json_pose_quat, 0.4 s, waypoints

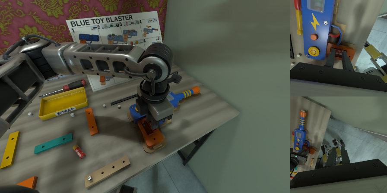R 322 -269 287, 0 0 -100, -26 -97 0, 15. L 331 40 55, 0 0 -100, -78 -63 0, 22. Base. Head 12 45. Camera 120 17 381, 69 15 -71, 21 -98 0
{"right": {"position": [0.322, -0.269, 0.287], "rotation": [0.000, 0.991, -0.132, 0.000], "gripper": 0.015}, "left": {"position": [0.331, 0.040, 0.055], "rotation": [0.001, -0.903, 0.431, -0.001], "gripper": 0.022}, "base": [0.000, 0.000, 0.000], "head": [0.211, 0.785]}

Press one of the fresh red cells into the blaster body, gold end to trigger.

{"left": {"position": [0.331, 0.041, 0.049]}}
